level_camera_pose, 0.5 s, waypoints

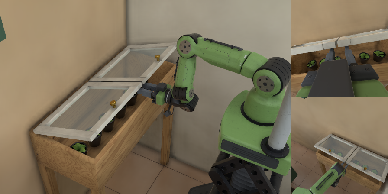R 1 942 1180, -88 7 48, 48 0 88, 34. Camera 1838, 1 64 77, 100 -2 0
R500735545412507548548500588034

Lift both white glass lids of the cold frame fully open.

R496724548412505548548500588034
